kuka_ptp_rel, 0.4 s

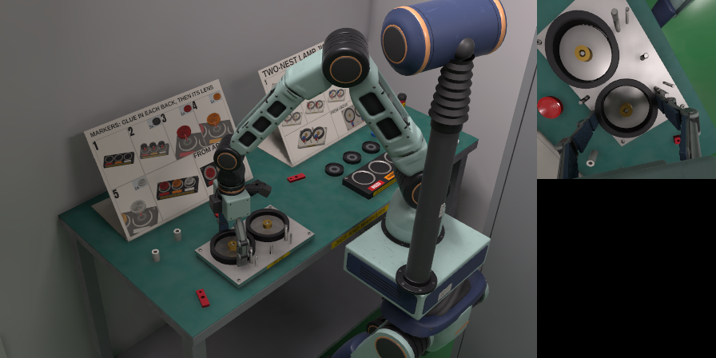R joints -52 27 -11 116 9 37 -36, 351 292 913, 1 1 -100, -94 33 0, 113. Torso joints 372. Base. Camera -610 1094 2055, 58 -56 -60, -69 -72 1

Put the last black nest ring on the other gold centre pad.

PTP_REL {A1 0.05, A2 0.08, A3 0.07, A4 0.07, A5 0.06, A6 -0.16, A7 -0.07}
GRIP(124.9)
